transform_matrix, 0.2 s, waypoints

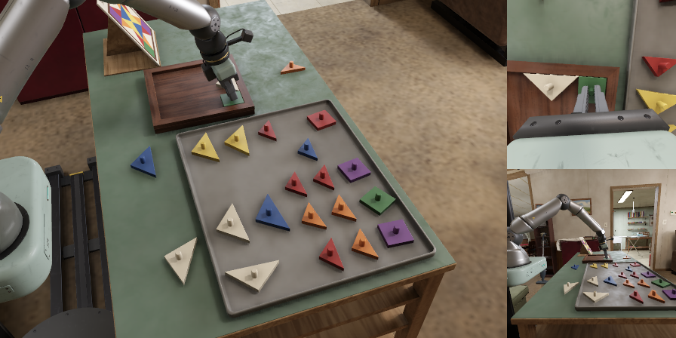R 611 325 46, 22 3 -97, 10 -99 0, 11. Base. Camera 395 -687 800, 18 68 -71, 95 -29 -5
matrix: 0.969 0.104 0.224 0.611 0.101 -0.995 0.026 0.325 0.225 -0.002 -0.974 0.046; gripper: 0.011
base: 0.000 0.000 0.000

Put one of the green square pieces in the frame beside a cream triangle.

matrix: 0.970 0.104 0.221 0.611 0.102 -0.995 0.023 0.325 0.222 0.001 -0.975 0.045; gripper: 0.028
